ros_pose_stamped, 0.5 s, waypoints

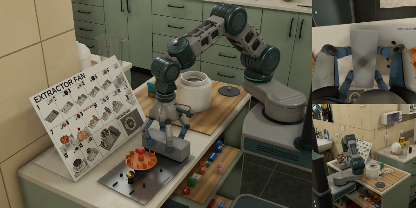R 374 328 62, 0 0 -100, 76 65 0, 82, tips 0 -50 157, 51 0 157, 0 51 157, -50 0 157. Base. Camera -175 1287 797, 46 -75 -47, -86 -51 -1
pose: {position: {x: 0.3741, y: 0.3279, z: 0.0618}, orientation: {x: 0.421, y: 0.907, z: 0.000, w: 0.000}}
gripper: {position: 0.0820}
thumb: {thumb_x: 0.0000, thumb_y: -0.0501, thumb_z: 0.1570}
index: {index_x: 0.0514, index_y: 0.0000, index_z: 0.1570}
middle: {middle_x: 0.0000, middle_y: 0.0509, middle_z: 0.1571}
ring: {ring_x: -0.0505, ring_y: 0.0000, ring_z: 0.1573}
base: {forward: 0.0000, left: 0.0000, turn_left: 0.000}

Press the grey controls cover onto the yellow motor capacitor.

pose: {position: {x: 0.3744, y: 0.3279, z: 0.0618}, orientation: {x: 0.421, y: 0.907, z: 0.001, w: 0.000}}
gripper: {position: 0.0670}
thumb: {thumb_x: 0.0000, thumb_y: -0.0420, thumb_z: 0.1556}
index: {index_x: 0.0379, index_y: 0.0000, index_z: 0.1547}
middle: {middle_x: 0.0020, middle_y: 0.0375, middle_z: 0.1549}
ring: {ring_x: -0.0373, ring_y: 0.0000, ring_z: 0.1548}
